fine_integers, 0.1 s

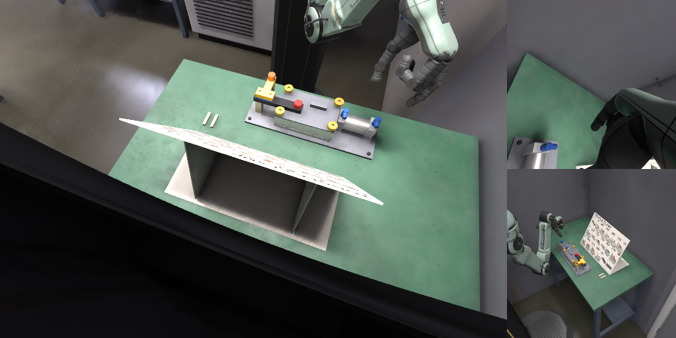R 474 296 1005, 31 -15 -94, 53 85 4, 45, tips 19 12 149, 19 100 150, 8 53 89, -13 49 80. Base. Camera 914 135 1405, -37 -14 -92, -33 94 -1
47366,29561,100535,7739,26870,-784,4515,1949,1204,14876,1944,10008,14981,813,5251,8922,-1336,4868,7957,0,0,0

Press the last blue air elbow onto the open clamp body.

47376,29492,102646,7742,26873,-792,4546,1953,1177,14874,1947,10030,14982,799,5260,8920,-1335,4890,7904,-20,-1,-3
